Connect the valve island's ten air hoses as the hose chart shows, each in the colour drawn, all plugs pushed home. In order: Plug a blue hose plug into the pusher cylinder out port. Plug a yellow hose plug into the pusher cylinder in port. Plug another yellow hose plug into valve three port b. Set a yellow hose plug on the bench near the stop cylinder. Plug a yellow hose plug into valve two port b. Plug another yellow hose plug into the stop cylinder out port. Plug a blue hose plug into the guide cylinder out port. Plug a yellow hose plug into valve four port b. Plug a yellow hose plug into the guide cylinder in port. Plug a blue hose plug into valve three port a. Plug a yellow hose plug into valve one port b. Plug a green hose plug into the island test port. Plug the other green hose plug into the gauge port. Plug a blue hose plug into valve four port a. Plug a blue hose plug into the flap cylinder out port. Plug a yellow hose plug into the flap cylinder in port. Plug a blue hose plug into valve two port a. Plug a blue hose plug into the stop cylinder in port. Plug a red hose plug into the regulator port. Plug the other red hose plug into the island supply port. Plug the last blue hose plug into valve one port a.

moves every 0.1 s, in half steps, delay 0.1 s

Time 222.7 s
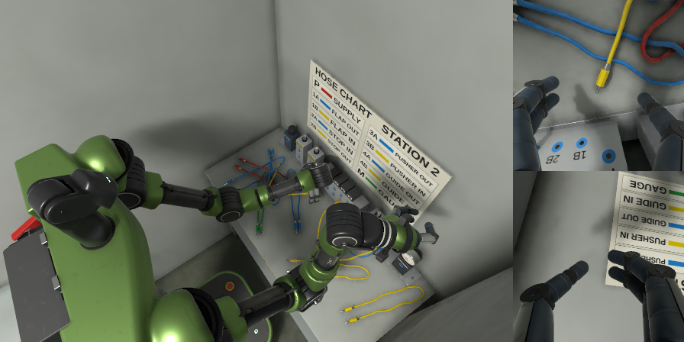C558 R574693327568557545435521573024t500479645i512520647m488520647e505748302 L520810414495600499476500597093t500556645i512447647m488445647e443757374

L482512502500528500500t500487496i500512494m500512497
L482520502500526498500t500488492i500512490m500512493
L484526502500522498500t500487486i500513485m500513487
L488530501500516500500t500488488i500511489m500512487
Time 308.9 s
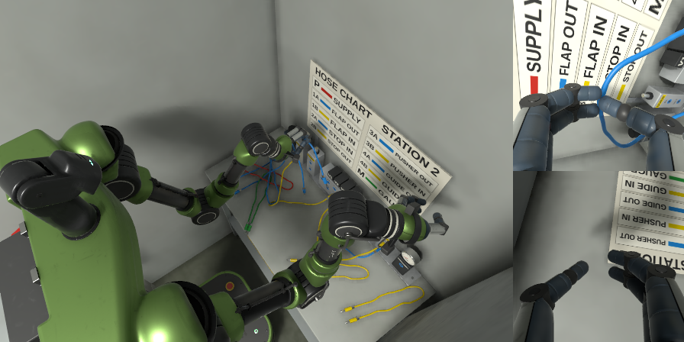C558 R575680327568557545435521573024t500479645i512520647m488520647e505734303 L516730420578535551480593468000t500509629i512495631m488494631e422757373

L476546469495500507500
L466534450
L460524440498500502500
L460522438
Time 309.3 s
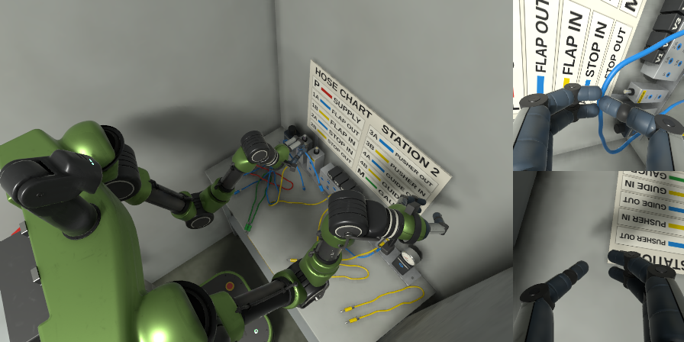C558 R574680327569557545435521573024t500479645i512520647m488520647e505734303 L512738414577539550477591465000t500509629i512495631m488494631e416759370

L462524436498500502500
L462528438498500502500
L464530438497500504500
L468532437497500504500
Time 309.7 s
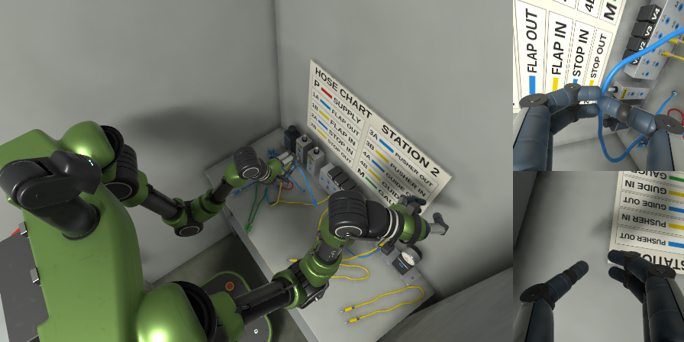C558 R575680327569557545435521573024t500479645i512520647m488520647e505734303 L506743403576541550475590464000t500509629i512495631m488494631e407762365

L470532437495500505500
L472534437495500507500
L472536439495500507500
L472538441495500507500
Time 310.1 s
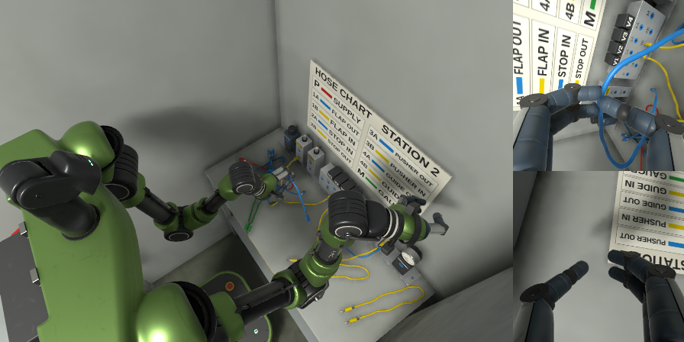C558 R574680327569557545435521573024t500479645i512520647m488520647e505734303 L500749391575545549472588461000t500509629i512495631m488494631e399764361

L473538443495502507500
L473534443495502509500
L471534443495500509500
L470536441493500509500
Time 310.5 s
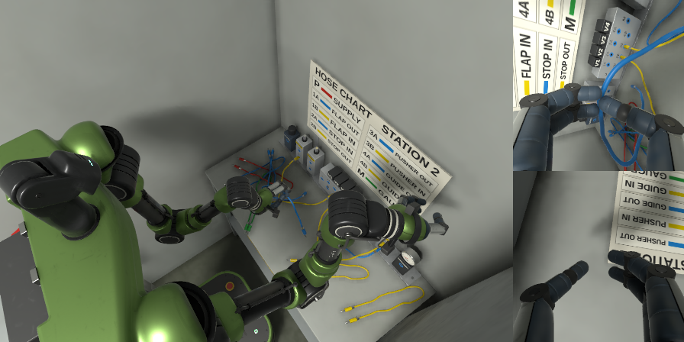C558 R574680327569557545435521573024t500479645i512520647m488520647e505734303 L496756381573550547468585459000t500509629i512495631m488494631e392765359

L470536441493500509500
L470536441493500509500
L470538441493500509500
L471540443493502511500
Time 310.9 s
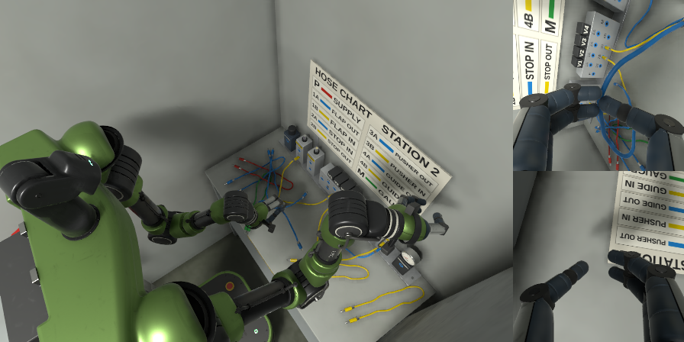C558 R574680327569557545435521573024t500479645i512520647m488520647e505734303 L490764369569556546463581455000t500509629i512495631m488494631e386765358

L469544449491502511500
L468548456490500513500
L468554468488500516500
L469558482488500518500
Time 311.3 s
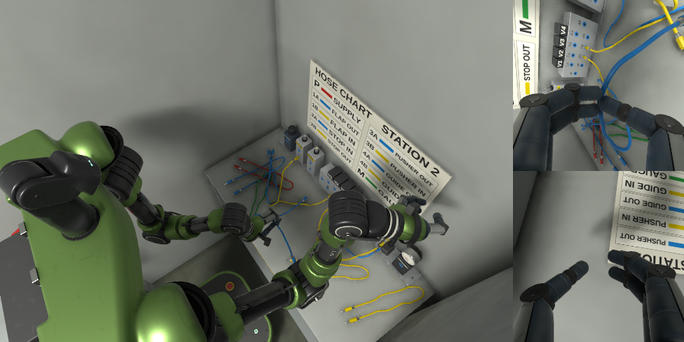C558 R574680327569557545435521573024t500479645i512520647m488520647e505734303 L485772361565563543457577452000t500509629i512495631m488494631e382765359

L469562498490500515500
L469566508490500513500
L468566514492500513500
L468564520492500513500
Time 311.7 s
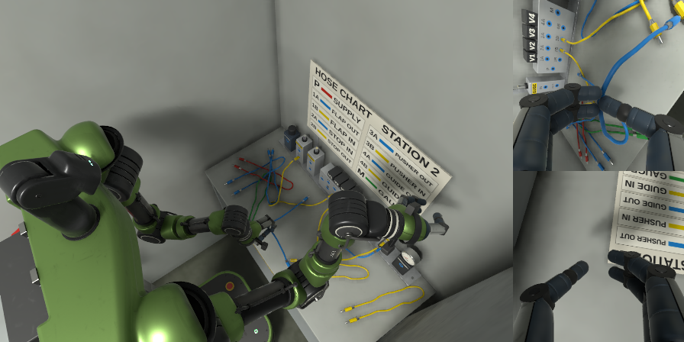C558 R575680327568557545435521573024t500479645i512520647m488520647e505734303 L480783361558572538450569447000t500509629i512495631m488494631e378765360

L470562522492502513500
L473562524490500513500
L473562526490500513500
L471562530492500513500
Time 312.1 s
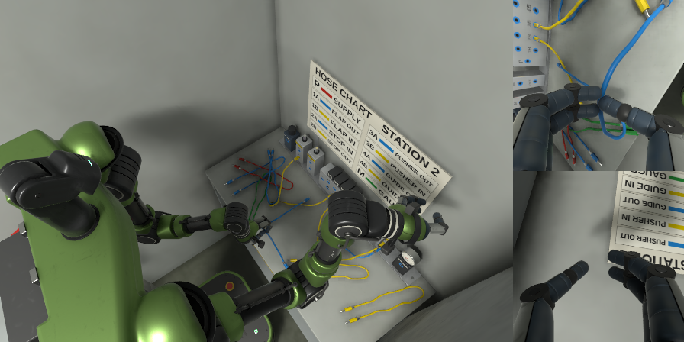C558 R574680327569557545435521573024t500479645i512520647m488520647e505734303 L475795365552578534445561443000t500509629i512495631m488494631e373764359

L471556530492500513500
L475544527493500511500
L481532523495500507500
L488522516497500504500
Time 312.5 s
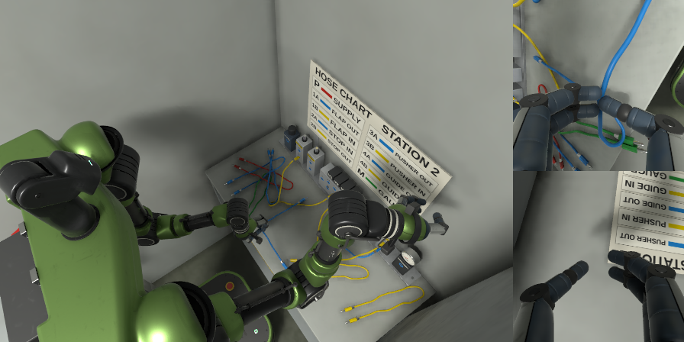C558 R574680327568557545435521573024t500479645i512520647m488520647e505734303 L470805370546584530440554441000t500509629i512495631m488494631e370764357

L493512507
hold
hold
hold
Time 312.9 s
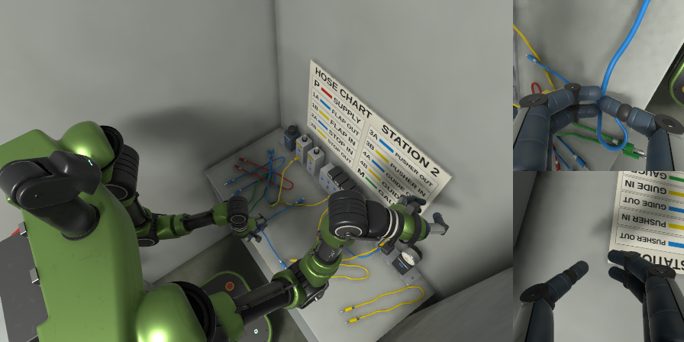C558 R574680327569557545435521573024t500479645i512520647m488520647e505734303 L469807372545585529439552440000t500509629i512495631m488494631e370764357

hold
hold
hold
hold
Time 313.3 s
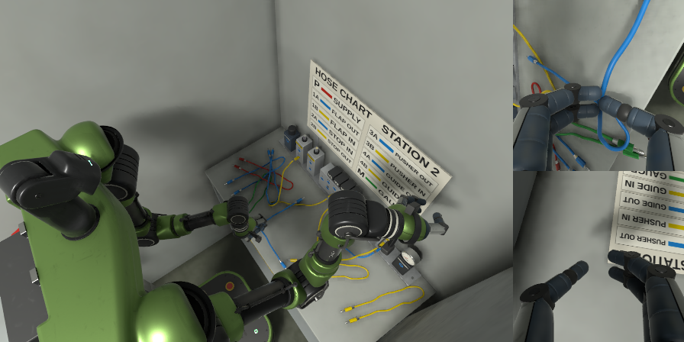C558 R574680327569557545435521573024t500479645i512520647m488520647e505734303 L469807372545585529439552440000t500509629i512495631m488494631e370764357

hold
hold
hold
L498508500497500506500t500496497i500503498m500503498
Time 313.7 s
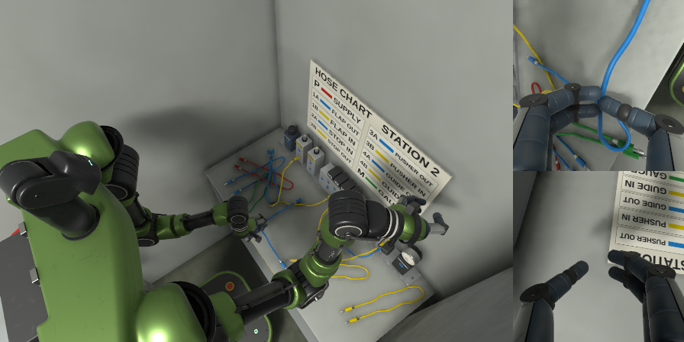C558 R574680327569557545435521573024t500479645i512520647m488520647e505734303 L469807372545585529439552440000t500509629i512495631m488494631e370764357

L500516500492500513500t500498498i500500498m500501498
L500514500t500509500i500489500m500489500
Lt500520500i500479500m500479500
Lt500522500i500480500m500477500
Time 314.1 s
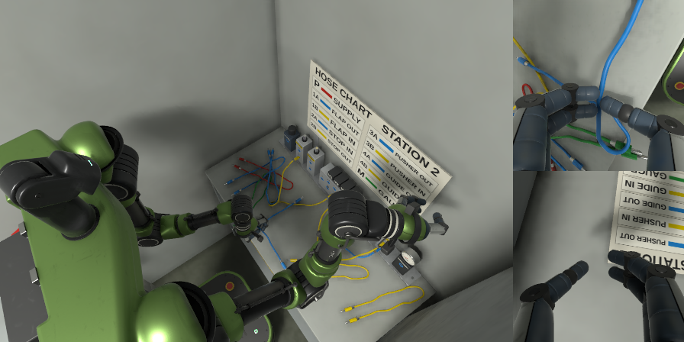C558 R575680327568557545435521573024t500479645i512520647m488520647e505734303 L469810372540588526437547438006t500513629i512490630m488489630e373764357

Lt500514500i500485500m500485500
Lt500505500
hold
hold
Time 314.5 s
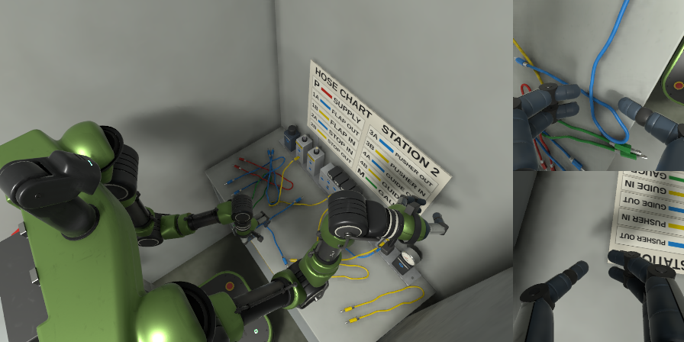C558 R574680327569557545435521573024t500479645i512520647m488520647e505734303 L469810372540588526437547438042t500530629i512472630m488471631e373764357

L498498500
L498490500504504500500
L498480500510510497500
L496466499517518494500
L496456499523524491500
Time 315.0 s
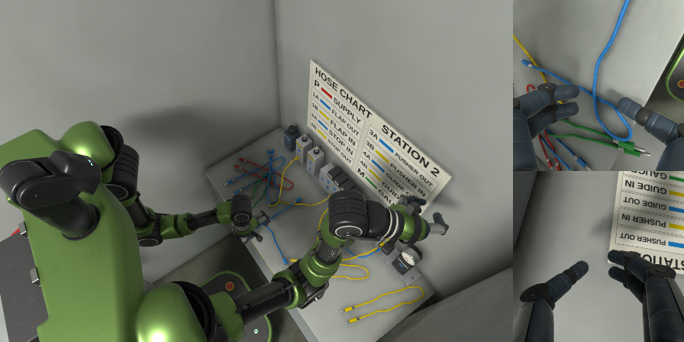C558 R575680327568557545435521573024t500479645i512520647m488520647e505734303 L469808372542587527435549442042t500530629i512471630m488471631e373764357

L496458499527528493500
L496466499530530494500
L500480500528530499500
L503490506527532503500
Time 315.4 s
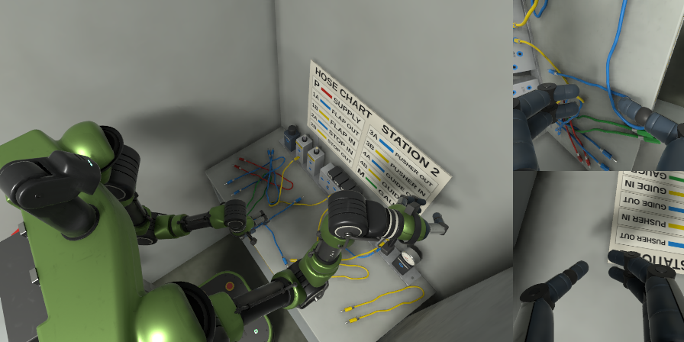C558 R574680327569557545435521573024t500479645i512520647m488520647e505734303 L469801372551580533429560464042t500530629i512471630m488471631e369763358

L509496511527532507500t500497499i500502499m500502499
L514496516527532509500t500498500i500502500m500502500
L519496522525530509500m500502500
L521496526526530511500t500499501m500502501
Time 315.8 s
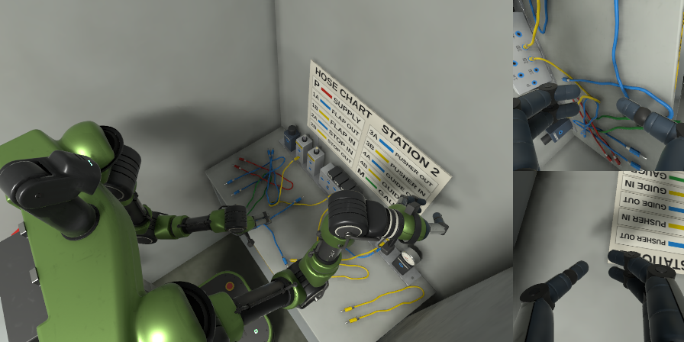C558 R574680327569557545435521573024t500479645i512520647m488520647e505734303 L471800374555576535422561489038t500528629i512473630m488472630e369764359

L526498531524530513500t500498500i500501500m500501500
L528498533522530515500i500501500m500502500
L531498534520530518500t500498499i500502500
L530496532521532520500t500499500
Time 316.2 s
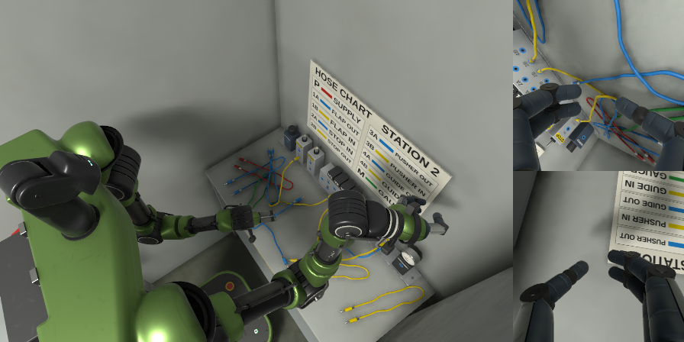C558 R574680327569557545435521573024t500479645i512520647m488520647e505734303 L476799380555576535417554513036t500527629i512474630m488474631e374764359

L528496531519532522500t500498500m500501500
L524498529517530522500t500501500i500500501
L524498527513530523500t500498500i500501500m500502500
L523500525511530525500t500500501i500501500m500501500
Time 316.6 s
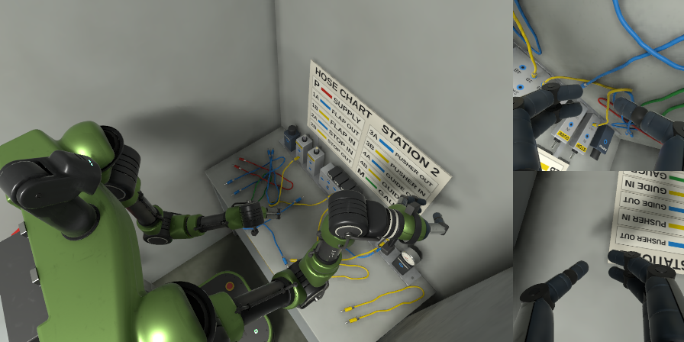C558 R575680327569557545435521573024t500479645i512520647m488520647e505734303 L482799386551580533416538538033t500526629i512475631m488475631e384765358

L523502525507530527500t500497499i500502499m500502499
L521504526505530528500t500500501i500501500m500501500
L521506522501530528500
L519508520500528530500
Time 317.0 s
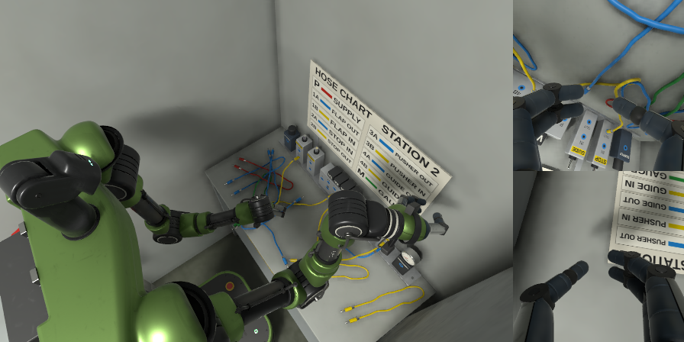C558 R575680327569557545435521573024t500479645i512520647m488520647e505734303 L486800390543586528419524553031t500524629i512476630m488477630e390765359

L518508518498528531500
L518510518496526531500t500499499i500501500
L518510518494526529500
L518512518492526529500
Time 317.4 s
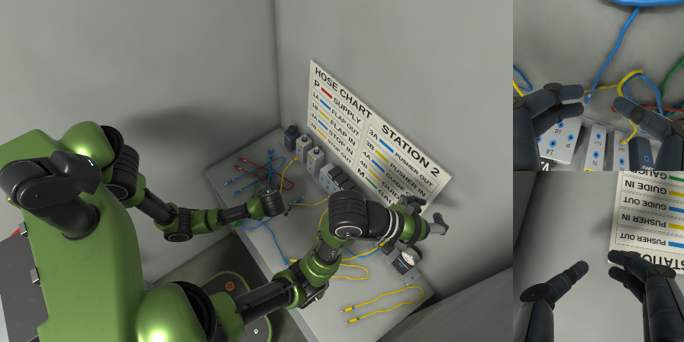C558 R574680327569557545435521573024t500479645i512520647m488520647e505734303 L489802393530593519426510566031t500524630i512477630m488477630e400764360

L519512520490526530500
L519512520488526530500
L518512518487528528500m500501500
L520514518487528526500
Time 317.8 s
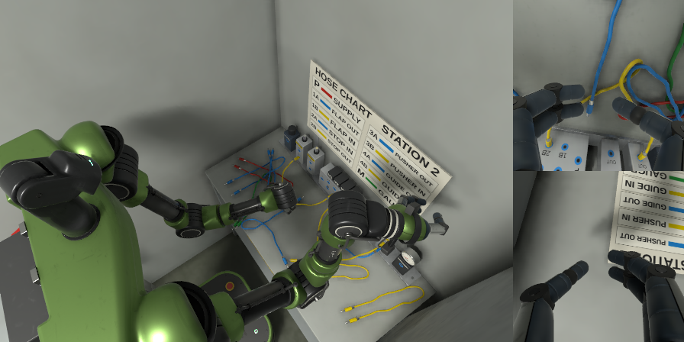C558 R575680327569557545435521573024t500479645i512520647m488520647e505734303 L493805397514599509437502578030t500524629i512477630m488477630e410762362

L518514516489526522500
L516512514492524515500
L511510511495520511500
L507508509497514506500
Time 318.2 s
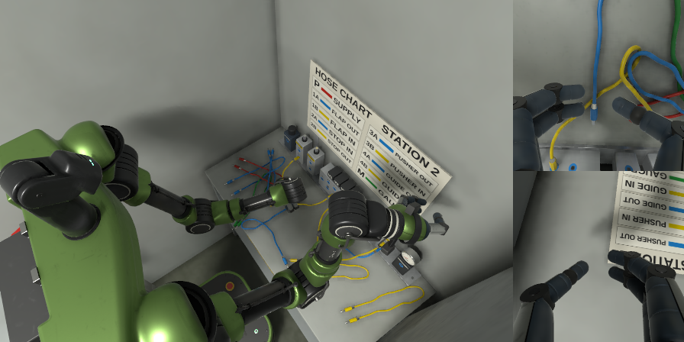C558 R575680327568557545435521573024t500479645i512520647m488520647e505734303 L496808399502600501450500587029t500524629i512477630m488478630e419759365

L505504505498508502500
hold
hold
hold
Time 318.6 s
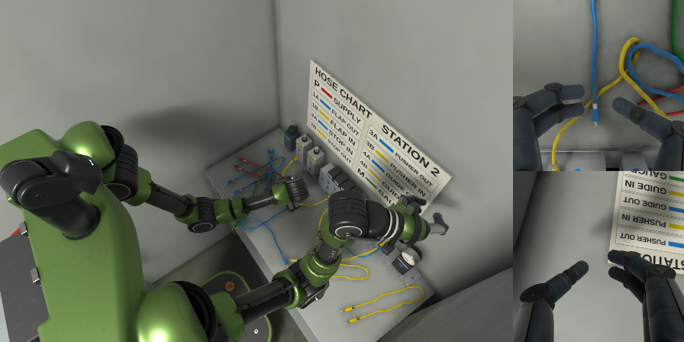C558 R574680327569557545435521573024t500479645i512520647m488520647e505734303 L497809400500600500455500589029t500524629i512477630m488478630e421758366

L500504498500496500500t500496500i500504500m500504500
L502512498500492500500i500505500m500505500
L503522496500488500500t500496500i500505500
L503530494500486500500i500502500m500501500
L503534494500486500500t500498499i500501499m500501499
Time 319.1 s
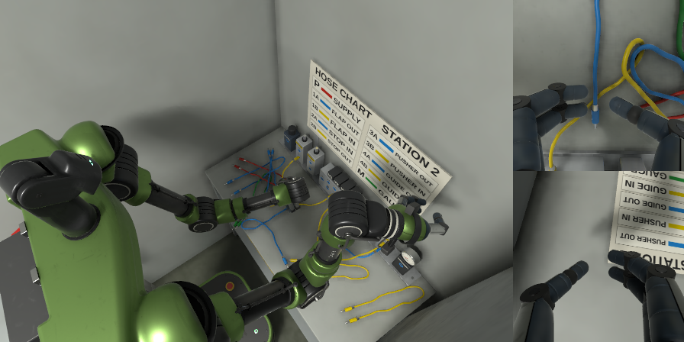C558 R574680327569557545435521573024t500479645i512520647m488520647e505734303 L498811400500600500451500587022t500520629i512481630m488482630e422757366

L503536496t500498500i500502500m500502500
L500532498
L498528498500498500500t500496498i500503499m500503499
L496520499t500499501i500501501m500501501
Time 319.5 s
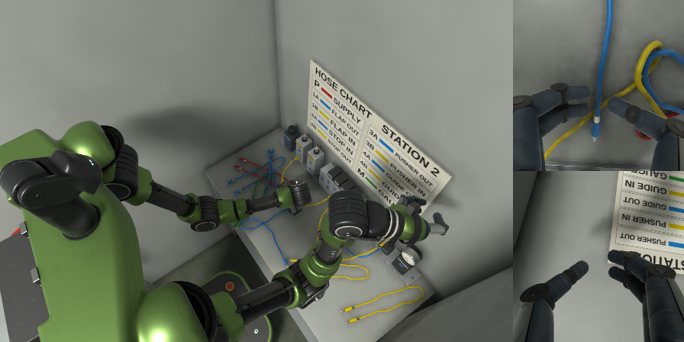C558 R575680327568557545435521573024t500479645i512520647m488520647e505734303 L499817399499600500446500584018t500518629i512483630m488483630e423757366

L496514500t500499500i500501500m500501500
Lt500501502i500500501m500500501
L498502500
hold
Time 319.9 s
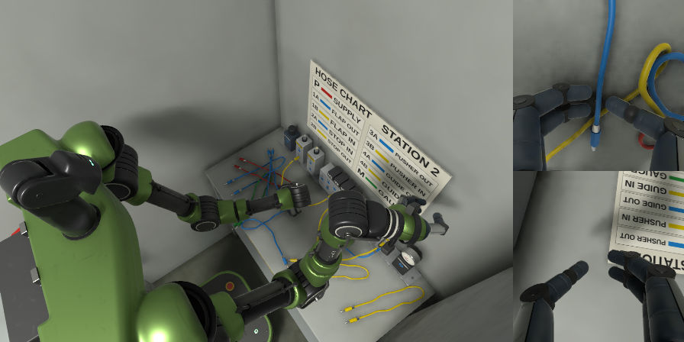C558 R574680327569557545435521573024t500479645i512520647m488520647e505734303 L498820399499600500445500584015t500517629i512484630m488484630e424757366

Lt500495500i500505500m500505500
hold
Lt500495500i500505500m500505500
Lt500495500i500505500m500505500
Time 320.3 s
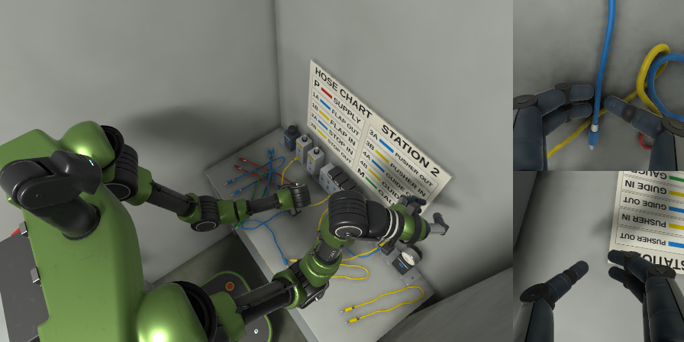C558 R575680327569557545435521573024t500479645i512520647m488520647e505734303 L498820399499600500445500584009t500514630i512487631m488487631e424757366

Lt500495500i500505500m500505500
Lt500495500i500505500m500505500
Lt500496499i500506499m500506499
Lt500499499i500507499m500507499
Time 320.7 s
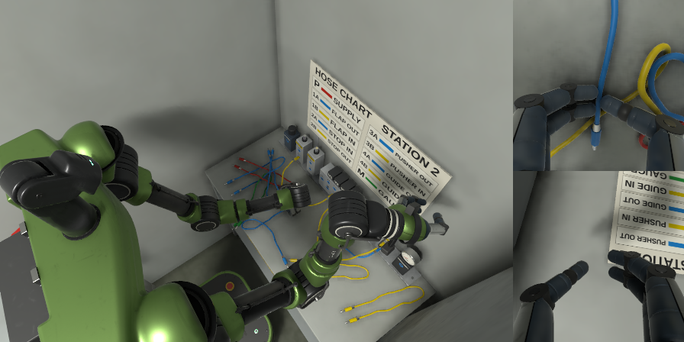C558 R575680327568557545435521573024t500479645i512520647m488520647e505734303 L498820399499600500445500584002t500510631i512491632m488491632e424757366

Li500504498m500502498
Lt500494496m500504497
Lt500490495i500505496m500505496
Lt500489494i500506496m500507496
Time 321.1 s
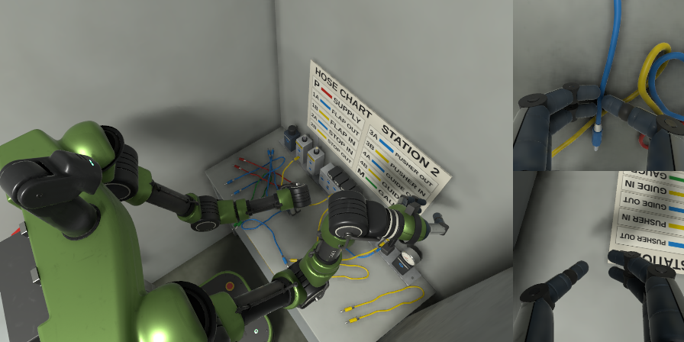C558 R575680327569557545435521573024t500479645i512520647m488520647e505734303 L498820399499600500445500584002t500512631i512493632m488492632e424757366

Li500507496
hold
L498500500
hold
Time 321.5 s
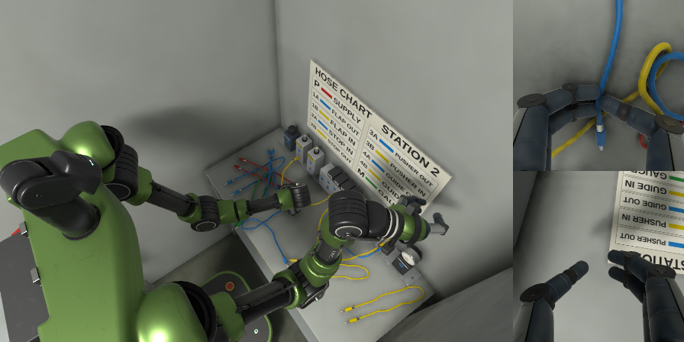C558 R575680327569557545435521573024t500479645i512520647m488520647e505734303 L498820399499600500445500584000t500510630i512492632m488492631e424757366

hold
hold
L498490500
L498480500
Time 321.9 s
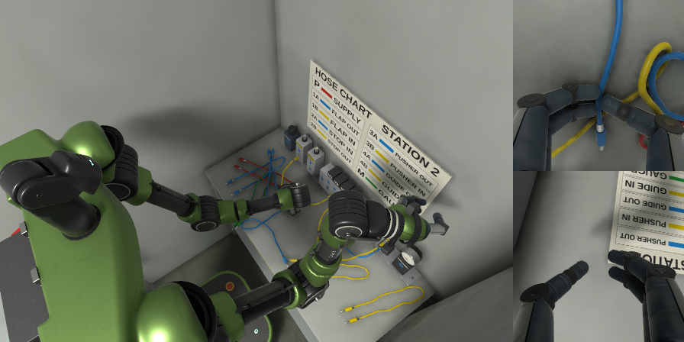C558 R575680327569557545435521573024t500479645i512520647m488520647e505734303 L498821399499600500445500584000t500510630i512492632m488492631e424757366

L498472500
L498472500
L500478500
hold
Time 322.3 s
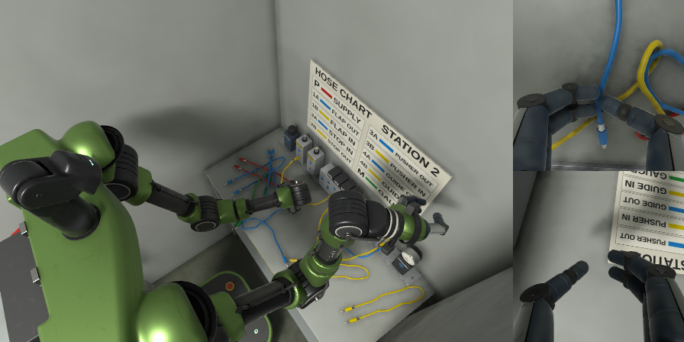C558 R574680327569557545435521573024t500479645i512520647m488520647e505734303 L498816399500600500445500584000t500510630i512492632m488492631e423757366

hold
hold
L497496508502502498500
L496492517501504496500
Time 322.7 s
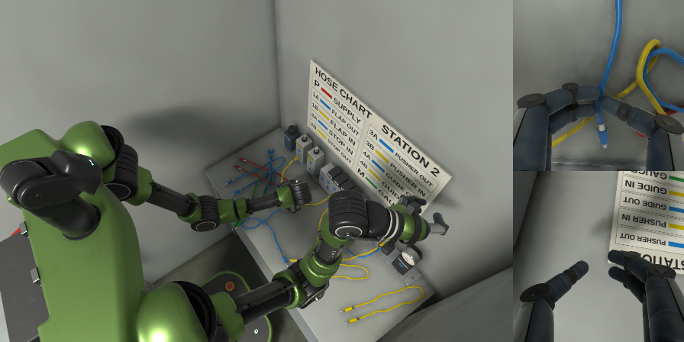C558 R575680327568557545435521573024t500479645i512520647m488520647e505734303 L499815399499600500445500584000t500510630i512492632m488492631e424757366

L496486531501508496500
L497484543503512496500
L500484550503514496500
L501486554503514496500
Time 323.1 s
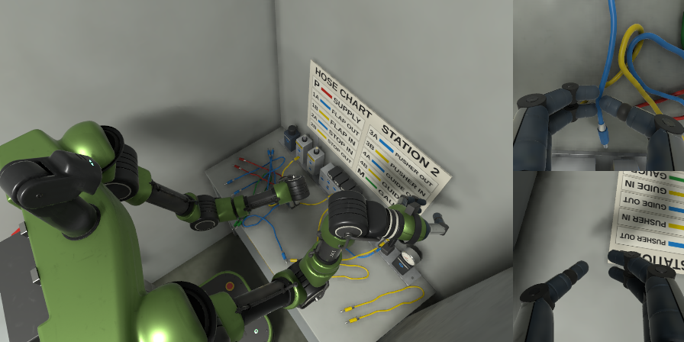C558 R574680327569557545435521573024t500479645i512520647m488520647e505734303 L499813405502600501450500587000t500510630i512492632m488493631e422757367

L503490556503514496500
L505494556501514496500
L509498555502512498500
L511500553502512498500
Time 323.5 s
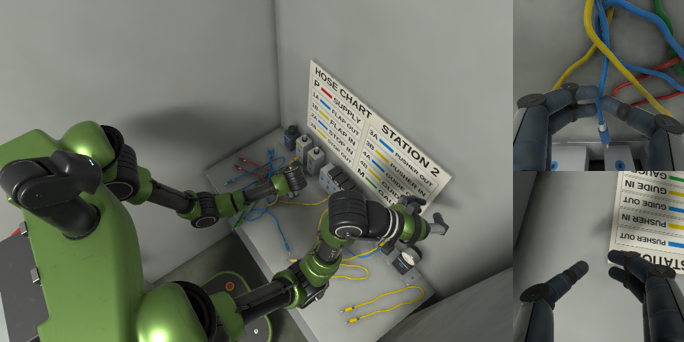C558 R575680327568557545435521573024t500479645i512520647m488520647e505734303 L500812415505600502458500591000t500510630i512492632m488493631e422757370

L512500547502510498500
L513500539500510498500
L510500529
L507498521502504500500
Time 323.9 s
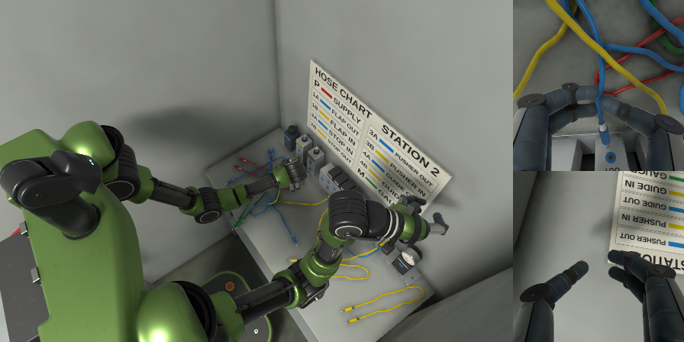C558 R575680327568557545435521573024t500479645i512520647m488520647e505734303 L502812423505600502464500593000t500510630i512492632m488493631e425755374

L503498512502502500500
L500498504
hold
hold
L503500506501508496500
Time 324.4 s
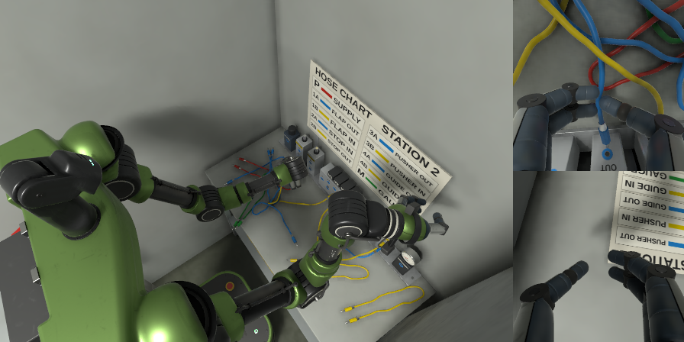C558 R574680327569557545435521573024t500479645i512520647m488520647e505734303 L503812426505600502465500594000t500510630i512492632m488493631e426754375

L507504511501512494500
L510502513501512496500
L511500511
L511498509
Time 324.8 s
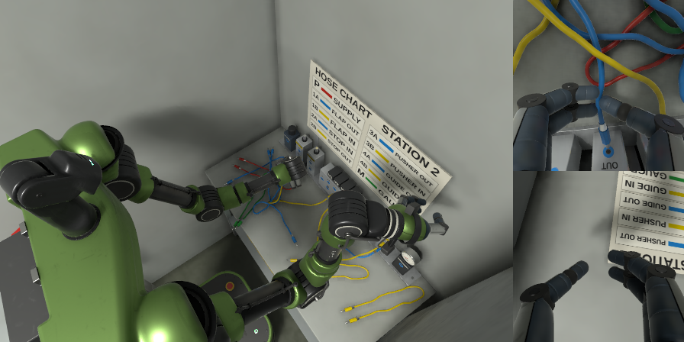C558 R574680327569557545435521573024t500479645i512520647m488520647e505734303 L505813427508600502470500595000t500510630i512492632m488493631e426754375

L509498507
L507498505
L507498505
L505498505
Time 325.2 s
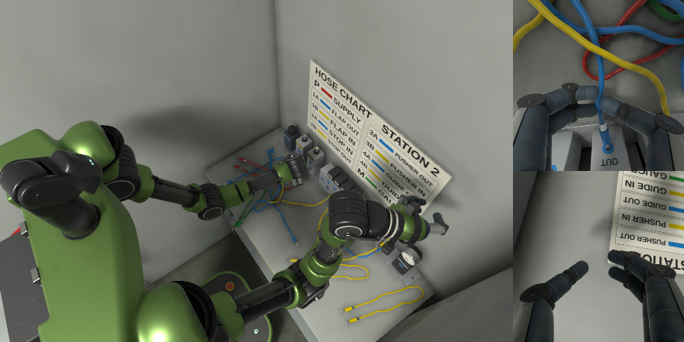C558 R575680327568557545435521573024t500479645i512520647m488520647e505734303 L507813429508600503471500596000t500510630i512492632m488493631e427753376

L505500505
L505500505
L504498503
hold
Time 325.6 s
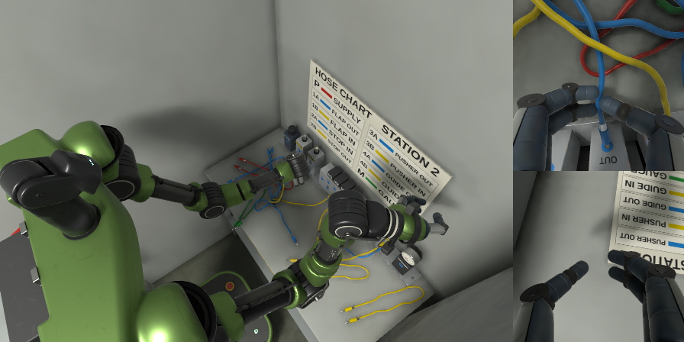C558 R574680327569557545435521573024t500479645i512520647m488520647e505734303 L508813430508600503471500596000t500510630i512492632m488493631e429752377

hold
L500498500
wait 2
L502498502
L505498505500498500500
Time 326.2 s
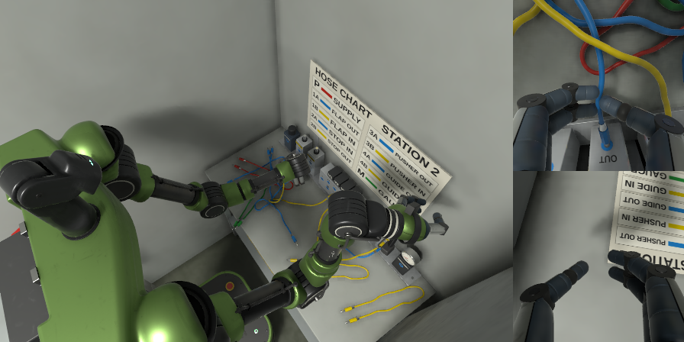C558 R574680327569557545435521573024t500479645i512520647m488520647e505734303 L508813430508600503471500596000t500510630i512492632m488493631e429752377

L511498509500490498500t500494496i500504497m500504497
L518496512501482496500t500499498i500500498m500500499
L522496513501476496500t500504499i500495499m500495500
L522496515501474496500t500503499i500497498m500496500
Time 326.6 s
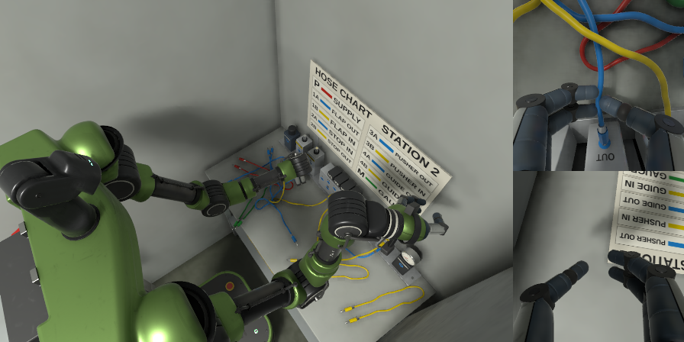C558 R574680327569557545435521573024t500479645i512520647m488520647e505734303 L510813431509600503466500594001t500510630i512491632m488493630e432751378

L522496515501474496500t500507500i500493499m500491500
L518496512503474496500m500494500
L517496510503480496500i500497500m500496500
L515496508502486498500t500501500
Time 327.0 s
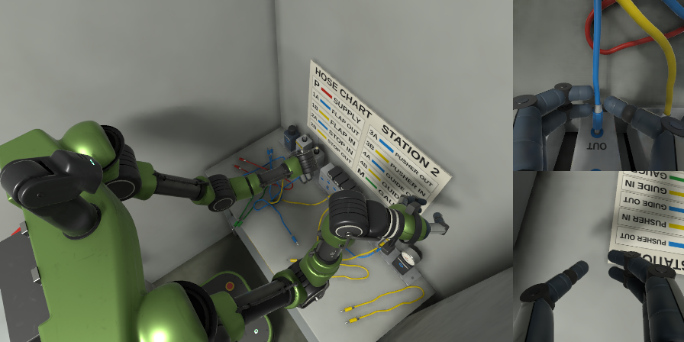C558 R575680327568557545435521573024t500479645i512520647m488520647e505734303 L515813434511599506451500587014t500516630i512485630m488485630e438746381

L511496507
hold
L500498500
hold
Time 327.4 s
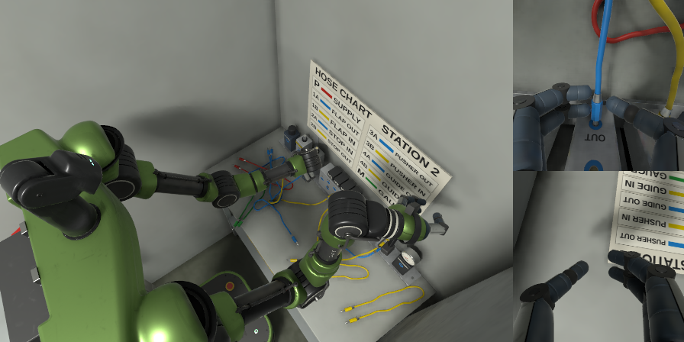C558 R574680327569557545435521573024t500479645i512520647m488520647e505734303 L517812435511599507446500584016t500517630i512484630m488484630e441743382

hold
L498500496
L499502494500498498500t500496500i500504500m500504500
Lt500495500i500505500m500505500
Lt500495500
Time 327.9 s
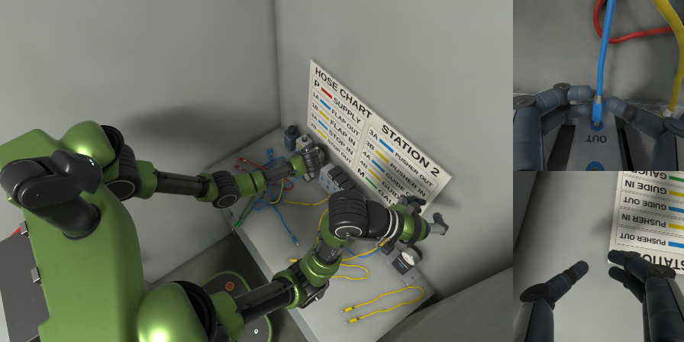C558 R574680327569557545435521573024t500479645i512520647m488520647e505734303 L517813435512599507445500584011t500514630i512487630m488487631e441743382

Lt500500499i500505500m500502500
Lt500501499i500505500m500499500
Lt500493496i500504498m500505498
Lt500486492i500507495m500510495
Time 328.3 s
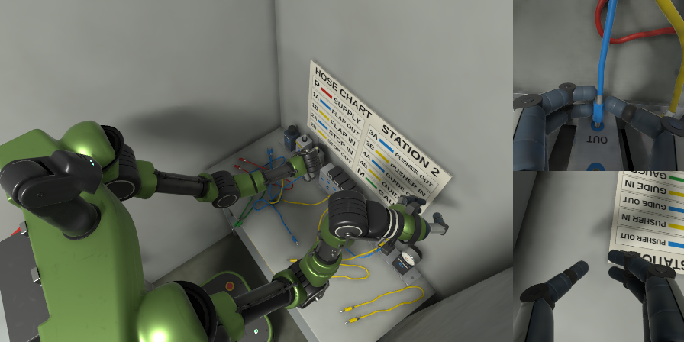C558 R574680327569557545435521573024t500479645i512520647m488520647e505734303 L517813434512599507445500584009t500515630i512490631m488487631e441743382

Lt500481488i500511493m500513493
Li500511493
Lt500484489
L498498498500502502500
